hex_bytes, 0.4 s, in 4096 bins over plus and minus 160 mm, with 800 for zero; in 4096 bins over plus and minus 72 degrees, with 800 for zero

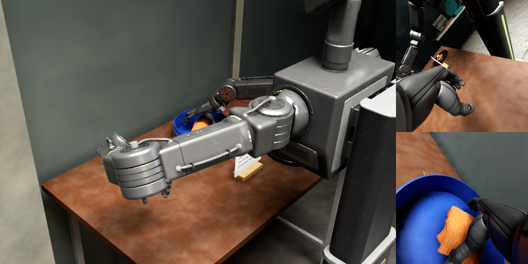R 29 922 1541, 0 100 0, -95 0 32, 81, tips 13 -28 92, 18 107 92, 3 107 93, -10 108 91, -25 103 72. L -106 813 992, 0 100 0, -88 0 -48, 44, tips 13 -11 105, 17 -67 105, 3 -68 105, -11 -68 102, -24 -70 92. Base. Camera 952, 1 52 85, 100 -1 0

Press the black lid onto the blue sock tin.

7F25B455C800800800000800800800800800800800800800800800800800800800800800800800800800724800800800800800800800800800800800800800800800800800800
